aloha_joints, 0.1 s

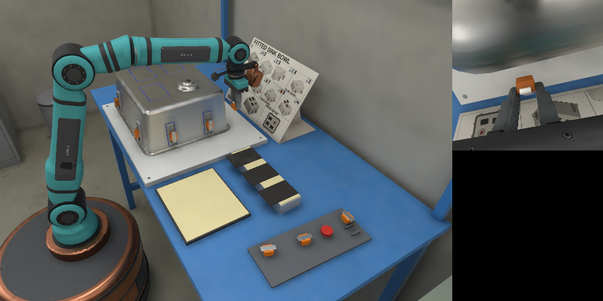R joints 23 12 85 0 81 -8, 732 -287 86, 2 -1 -100, 27 96 -1, 23. Base. Camera -126 -1105 794, 55 56 -63, 71 -70 0
[0.403, 0.217, 1.487, -0.003, 1.409, -0.133, 0.21, 0.000, 0.000, 0.000]

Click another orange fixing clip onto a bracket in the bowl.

[0.308, 0.241, 1.459, -0.005, 1.513, -0.046, 0.00, 0.000, 0.000, 0.000]
